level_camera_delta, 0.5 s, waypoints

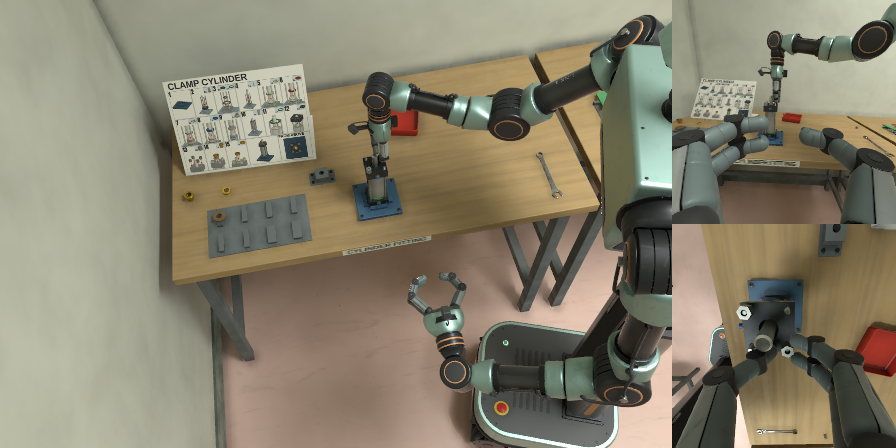R 11 1273 1053, 0 100 0, -19 0 98, 14, tips 0 -16 146, 12 14 146, -12 15 147. L 112 1237 651, -17 -11 98, 99 0 17, 29, tips 0 24 129, 12 -23 131, -12 -23 131. Base. Camera 2317, -7 84 54, 100 9 0

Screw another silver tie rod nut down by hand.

R502499501500403500501t500501500i500500500m500500500 L500500500500500500499t500500500i500501500m500500500 B500500500
